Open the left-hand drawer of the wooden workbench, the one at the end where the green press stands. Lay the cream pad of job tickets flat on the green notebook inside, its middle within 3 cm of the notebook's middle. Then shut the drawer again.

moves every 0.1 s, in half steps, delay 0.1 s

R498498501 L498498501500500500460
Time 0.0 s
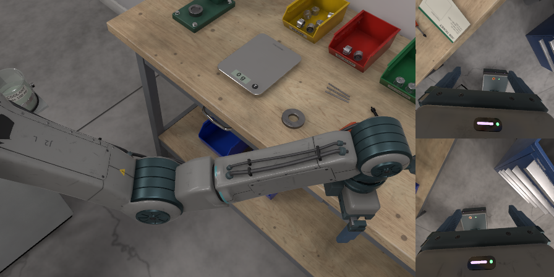C556 R561668201500600500500500400110e476647201 L560668321500600500501500400110e476647321

L491502506502502499460
R498496501 L484510517505504496460
L467526538513506494500
L450544561521510492500
L437556579526514489467
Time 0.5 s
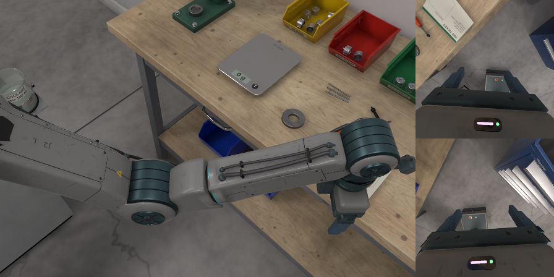C556 R561668201500600500500500400110e476646201 L557671325502600504498504400082e473650322

L430564592530518488500
L426568595532518487500
L426570595534518487500
L424570595534518487500
L424568595534518487500
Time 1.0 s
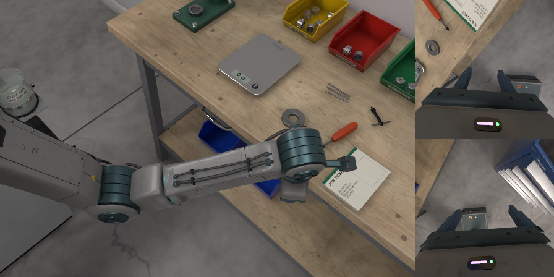C556 R561667201500600500500500400110e476646201 L543685344513596525487527405060e454666328

L425566597534518489500
L426566595534518487500
L426566595532518487500
L426566593532518487500
L426566593532518487500
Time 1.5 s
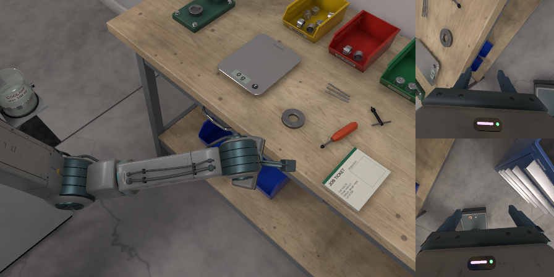C556 R561667201500600500500500400110e477646201 L525702367528584546478553418060e422679342

L426566593534518487500
R498498499 L426566593534518487500
L425564591534518487500
L427564590532520487500
L427564590532520487500
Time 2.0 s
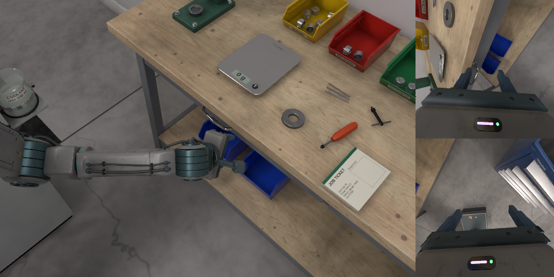C556 R561667201500600500500500400110e477646201 L510717387543567560474573437060e395678355

L430564592534520487500
L436562592533520485500
L452560596533520485500
L473554599534518487500
L502546597532518487500
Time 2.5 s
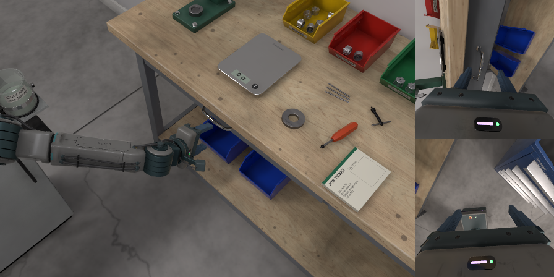C556 R561667201500600500500500400110e477646201 L499729406557548567475587458060e382674363

L525536591528516488478
L540526578523512492500
L546518564515508494500
L541510545
L529506529504502499500
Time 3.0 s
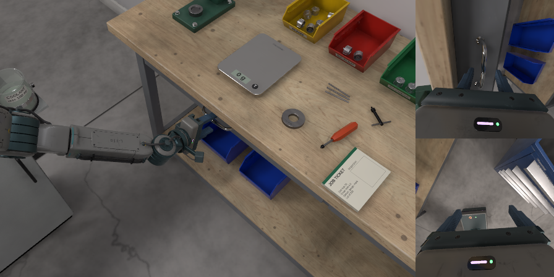C556 R561667202500600500500500400110e477646201 L505737424566532568478595477040e391673367

L514502515
L506498507
hold
L500494500500500500462
L499496498
hold
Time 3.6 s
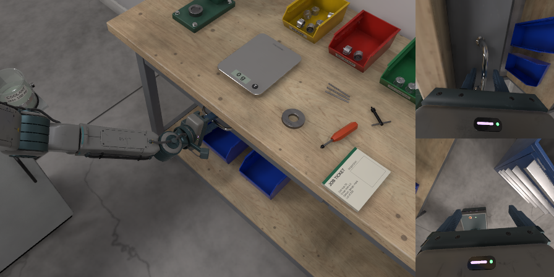C556 R561667201500600500500500400110e477646201 L508738427567531568478595478038e397673367

hold
hold
hold
hold
hold
L494498493
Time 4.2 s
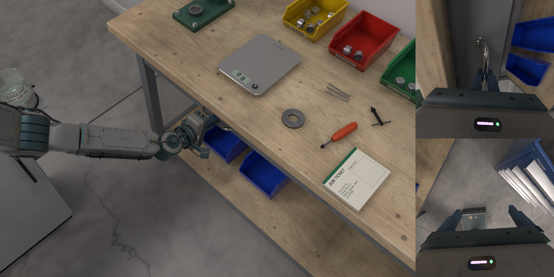C556 R561667201500600500500500400110e477646201 L508738427567531568478595479011e397673367

L489498489
L477498477
L463498462
L440496440
L423496422
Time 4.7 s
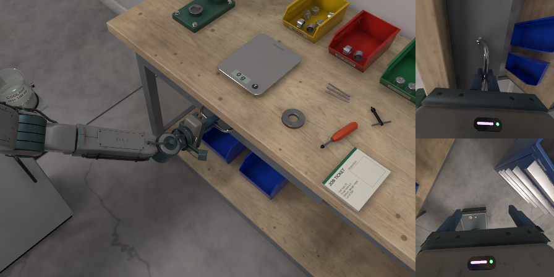C556 R561668202500600500500500400110e477646201 L504738424567531568477595479011e391673366

L409496409
L406496405
L405496403
L405496403
L405496402
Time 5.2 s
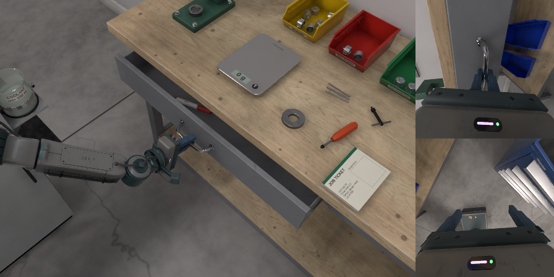C556 R561667201500600500500500400110e477646201 L486738406567531568477595479011e374674360

L402496400
L402498400
L402498400
L402498400
L402498400
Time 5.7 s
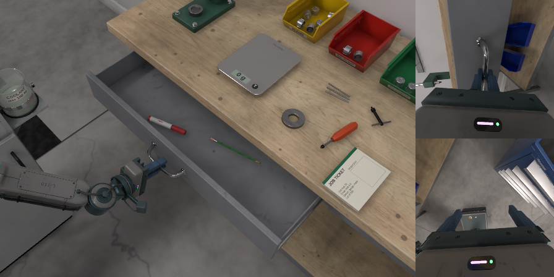C556 R561667202500600500500500400110e477646201 L464738383567531568477595479011e351671344

L402498400
L405498402
L408498407
L416498413
L431498428
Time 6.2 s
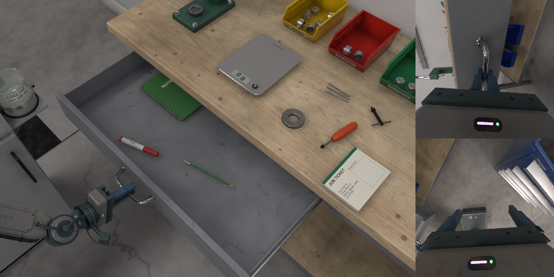C556 R561667201500600500500500400110e477646201 L444738363567531568478595479011e336665325

L445498442
L462498461
L477498475498500499539
L488498487
hold
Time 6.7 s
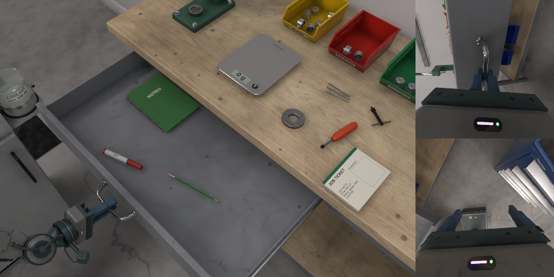C556 R561667201500600500500500400110e477646201 L436738355567531568478595479011e332661318

L496498495
hold
hold
hold
hold
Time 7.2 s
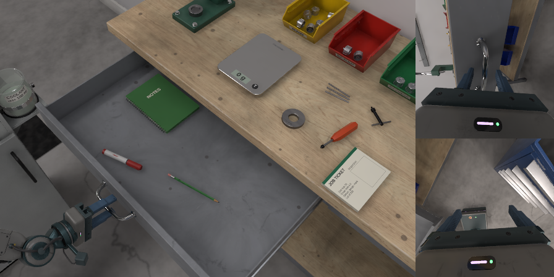C556 R561667201500600500500500400110e477646201 L436738354567531568478595478050e331661317

hold
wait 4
L498496501
hold
hold
hold
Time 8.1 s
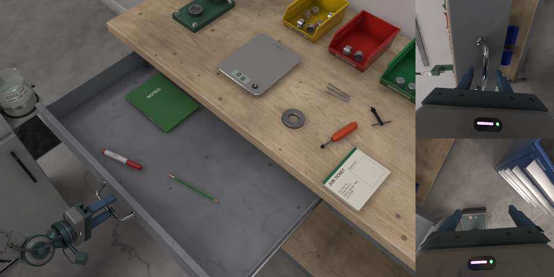C556 R561667201500600500500500400110e477646201 L436737355567531567478595478050e331661317

L487494489
L475486478499498498500
L464466466495496497500
L464442466492494494500
L481414482485488492500
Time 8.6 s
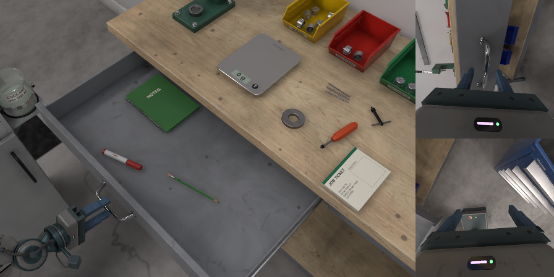C556 R561668201500600500500500400110e477646201 L431733350566532568480595475050e326656312

L504394505478484487500
L533388528474482486500
L554396545471480485500
L576414558471480485500
L591434567473480485500
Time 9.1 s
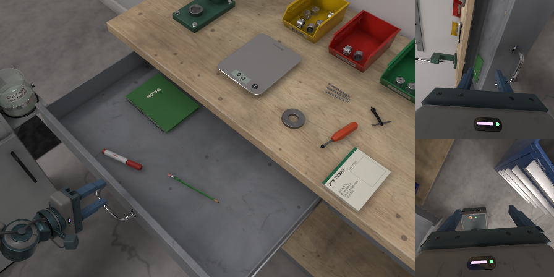C556 R561668201500600500500500400110e477646201 L438711356560539570493590456050e323653315

L604452569474482486500
L609464572474482486500
L614472568474482486500
L618476561474480486540
L623478549474480486540
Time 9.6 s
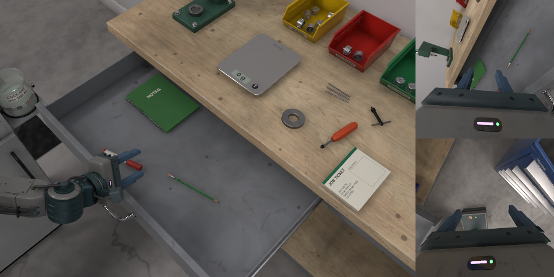C556 R561667201500600500500500400110e477646201 L462704371555547569509579439050e342666340

L626480538474480486540
L630482523474480486540
L633484509474480486540
L635486494474480486523
L634488482474482486500
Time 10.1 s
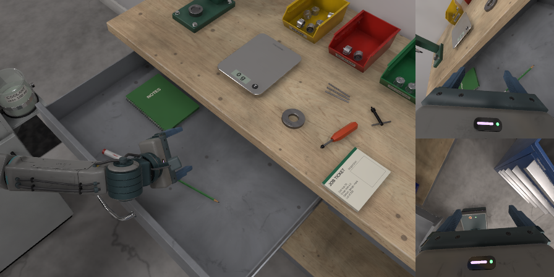C556 R561667201500600500500500400110e477646201 L488701376550554568525566429099e367676348

L633490472474482486500
L634490466474482486500
L633492464474482486500
L633492464474482486500
L633492464474482486500
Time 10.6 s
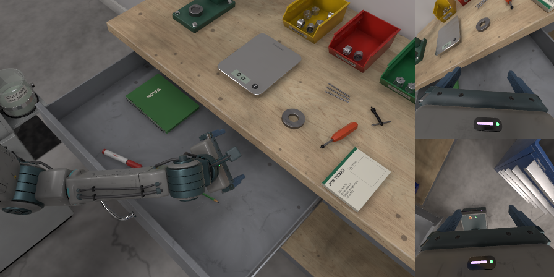C556 R561667201500600500500500400110e477646201 L517700370546562563542548422110e399682339

L633492464474482486500
L633492464474482486500
L633492462474482486500
L633492462474482486500
L633494462474484486500
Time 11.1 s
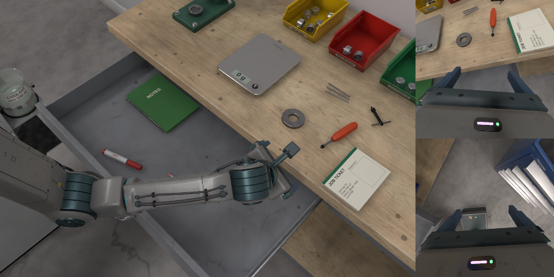C556 R561667201500600500500500400110e476646201 L550699362544570556558525422110e436676329

L629498465475484486500
L625502466475484486500
L615508467478484487500
L604510470478486489500
L581510476483490490500
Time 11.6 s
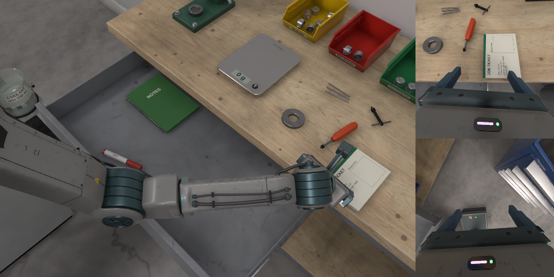C556 R561668201500600500500500400110e476646201 L575700355544575549568508427110e457664326

L558508484488492493500
L531504492493496496500
hold
L499498498
hold
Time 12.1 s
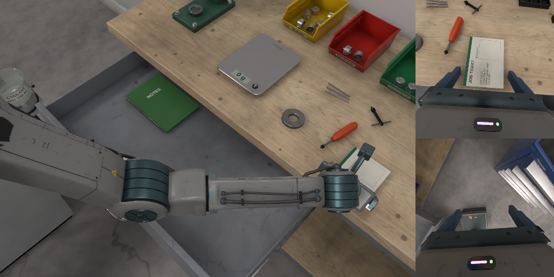C556 R561668201500600500500500400110e476647201 L585702352545577546571500430110e469654324

hold
hold
L501500502
L501502504
L504504507
L506508509
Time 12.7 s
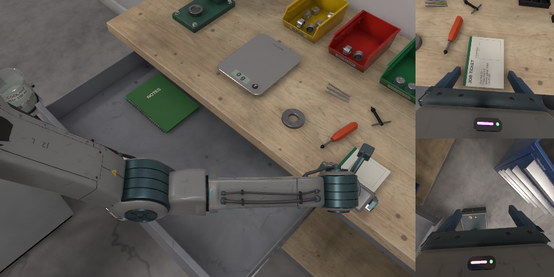C556 R561668201500600500500500400110e476647201 L585702353545577546571500430110e470654325

L506514509
L504518507
L502520506
L501518504
L501514502
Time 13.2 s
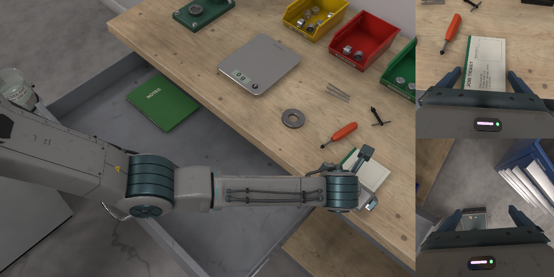C556 R561667201500600500500500400110e476647201 L587706354545577546571500430110e471651325

L498510501
L498504501
hold
hold
hold
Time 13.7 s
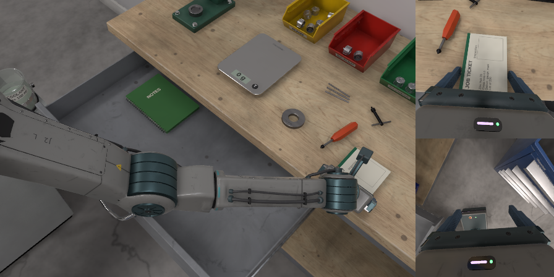C556 R561667201500600500500500400110e476647201 L587709354545577546571500430110e473650325

L498498501500500500460
L498498501500500500460
L496498501500500500460
L496498501500500500460
L496498501500500500490
L496498501500500500490
L496492499500500500490
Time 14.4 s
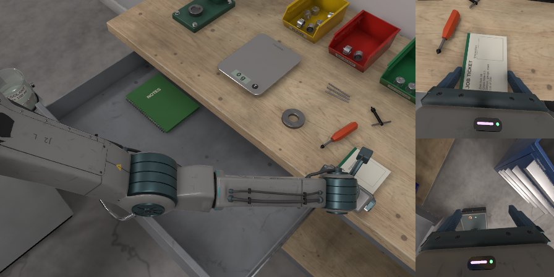C556 R561667201500600500500500400110e476646201 L587709354545577546571500430105e473650326

L493484496
L479472491
L460458484
L432456479
L404462474
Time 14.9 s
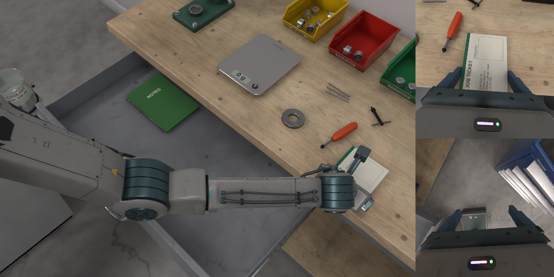C556 R561668201500600500500500400110e476647201 L583705353545577545571500430105e469654325

L382474476
L368484480
L364492487
L360498497
L362504511
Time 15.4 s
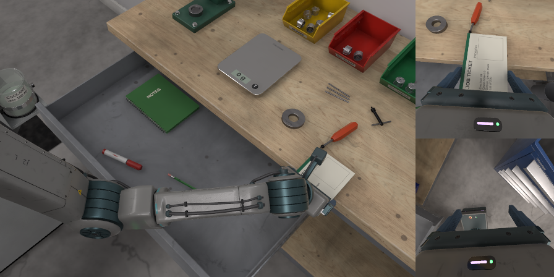C556 R561667201500600500500500400110e476646201 L555701349545577545571500429105e440674323

L364506525
L367510538
L371514550
L375516559
L379518566
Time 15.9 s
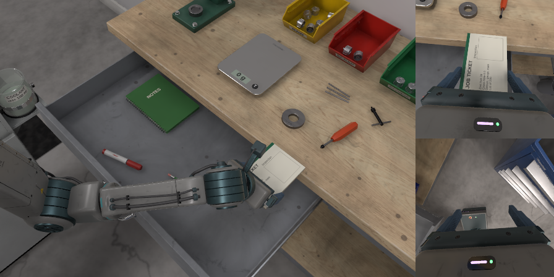C556 R561667201500600500500500400110e477646201 L529703355545577545571500429105e419681329

L383520573
L386524577
L391526579
L393530581
L396532584
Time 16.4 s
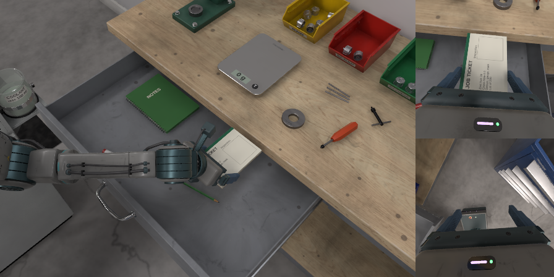C556 R561667201500600500500500400110e477646201 L505709371545577546571500430105e393679351

L397534588
L400534589
L402536591
L406536590
L407538592
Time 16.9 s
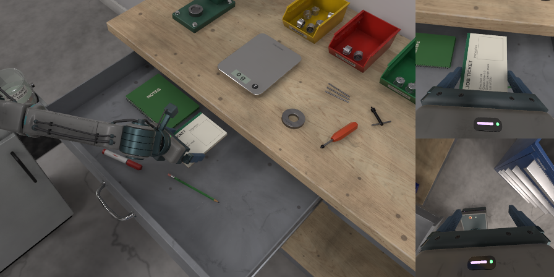C556 R561667202500600500500500400110e477646201 L482718393545577545571500430105e369659382

L409538593
L410536597
L415534598
L421532598
L427528599
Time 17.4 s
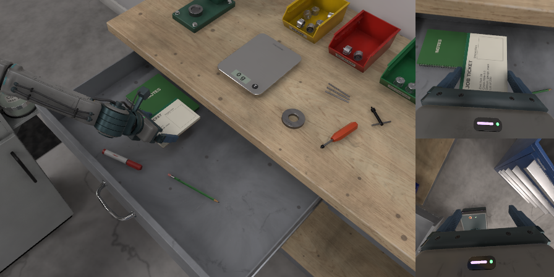C556 R561667202500600500500500400110e477646201 L465726412545577545571500430105e362642396

L435524596
L441522595
L446520589
L455516579
L466510559
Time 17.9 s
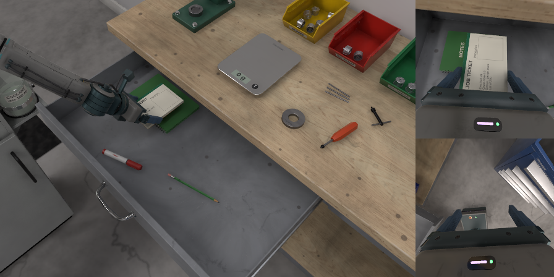C556 R561667202500600500500500400110e477646201 L452732432545577545571500430105e361628405

L479504537
L488498518
hold
hold
L498496499
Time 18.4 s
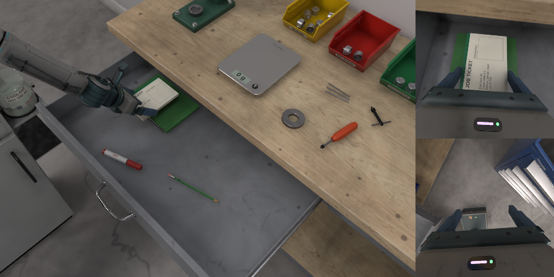C556 R561667201500600500500500400110e477646201 L449733439545577545571500430105e361626406

hold
hold
hold
L499494496
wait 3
L503500503
L511508509
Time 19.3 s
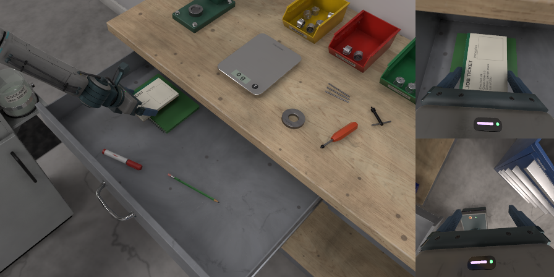C556 R561667201500600500500500400110e477646201 L449733439545577545571500430105e361626406

L520520521
L528528528
L526534528
L525534522
L514528515
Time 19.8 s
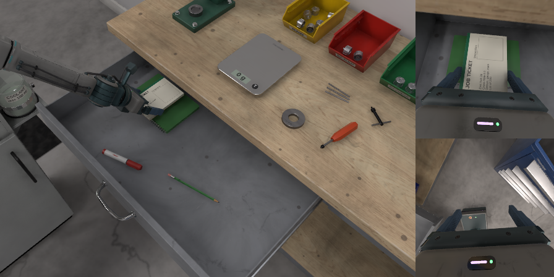C556 R561667202500600500500500400110e477646201 L453738444545577545571500430105e364634402

L508520506
L501510502
L498504499499500498514
hold
hold
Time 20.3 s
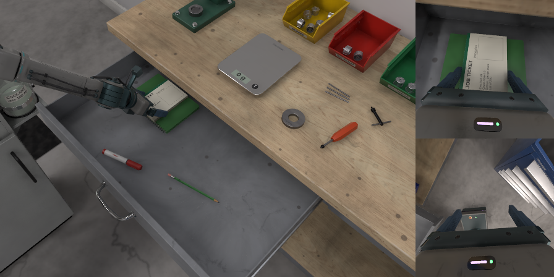C556 R561667202500600500500500400110e477646201 L456743446545577545571500430105e366641399

L499496498502500499500
hold
hold
hold
L495490495
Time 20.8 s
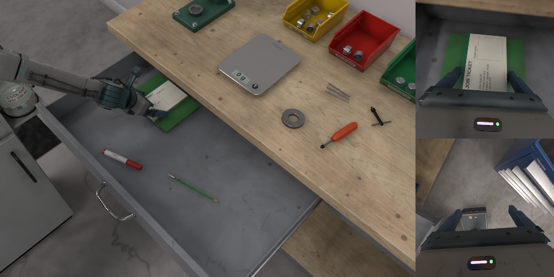C556 R561667201500600500500500400110e477646201 L456744446546576546571500430110e366641398

L491480488
L486464473
L485450454502500499500
L489436430503500497500
L496426408505500495460
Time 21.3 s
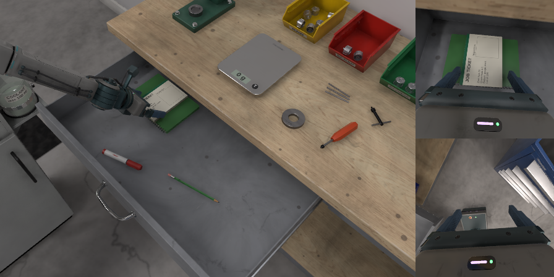C556 R561667202500600500500500400110e477646201 L454736439546576546571500430110e362633402

L502424392505500495460
L503426381505500495460
L504430377505500495500
L503434375505500495500
L498440372505500495460
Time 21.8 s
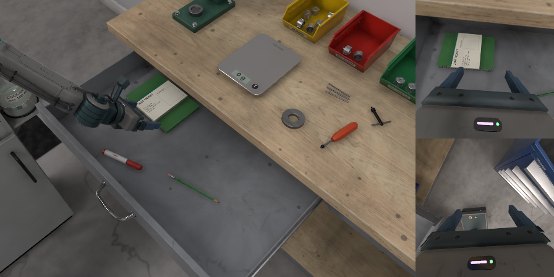C556 R561668201500600500500500400110e477646201 L454721414548572549571500430076e357627404

L493446369507500494460
L483454368507500494460
L471462369507500494463
L459472370504500493500
L446482372504500493500
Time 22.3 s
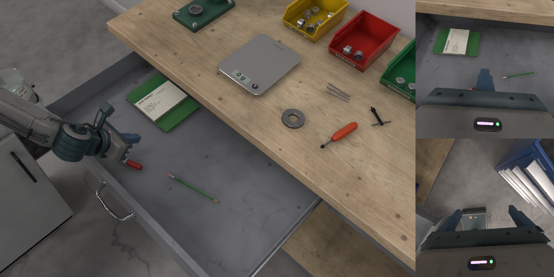C556 R561667201500600500500500400110e477646201 L450712386551568552571500430000e342641384

L437488374505500495500
L432492378507500494500
L430498380507500494500
L431508382507500494500
L436526393505500495500
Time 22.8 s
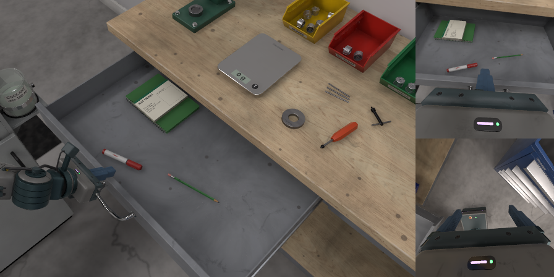C556 R561667201500600500500500400110e477646201 L436712360554564555571500430000e321649338

L444548409
L459574434501500498500
L475590461
L492592488
L505582505
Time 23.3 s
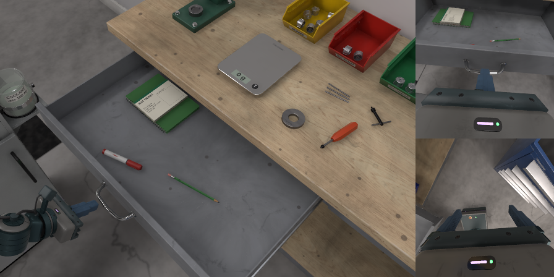C556 R561668201500600500500500400110e477646201 L429727347555561556572500430000e319649313

L512558513
L512532515
L509512512
hold
hold
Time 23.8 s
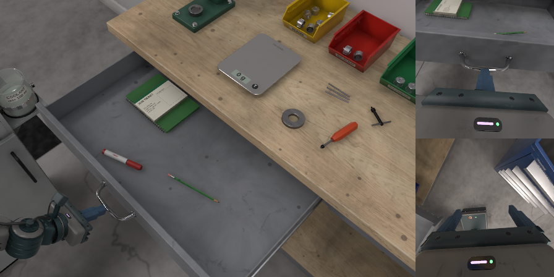C556 R561667201500600500500500400110e477646201 L431735349555562556571500430000e323653317

hold
hold
hold
L498500501
hold
L496500501
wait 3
L500500500
L502498501
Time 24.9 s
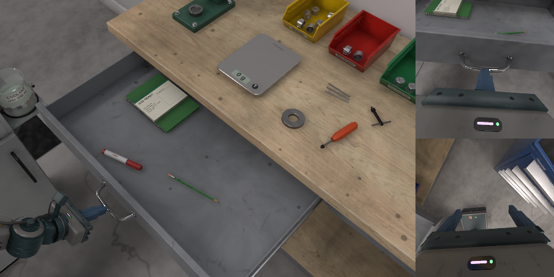C556 R561667201500600500500500400110e477646201 L431735350555562556571500430000e323653318

L504498505
L506498507
L512498513
L522500521
L539500537
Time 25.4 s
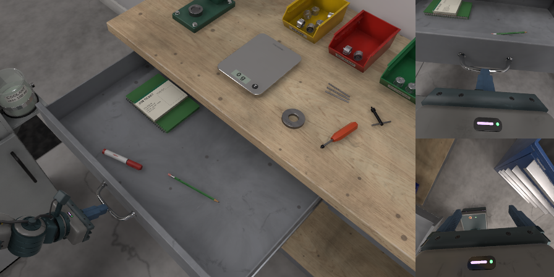C556 R561667201500600500500500400110e477646201 L432735351555562556571500430000e325655320

L554500554
L571500572
L585500585
L594500595
L597500598
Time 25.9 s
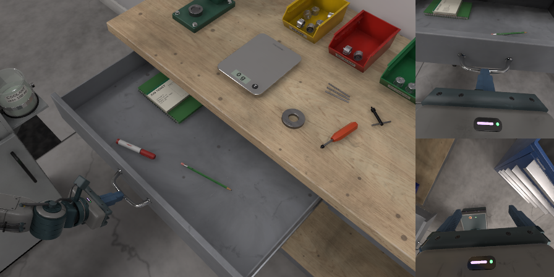C556 R561667201500600500500500400110e477646201 L445735363555562556571500430000e335662338

L598500600
L595500598
L595500598
L595500597
L595500597
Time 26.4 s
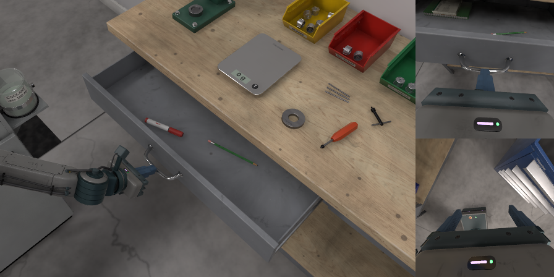C556 R561667201500600500500500400110e477646201 L465735384555562556571500430000e354666360

L593498597
L593498597
L593498597
L589498592
L584498587
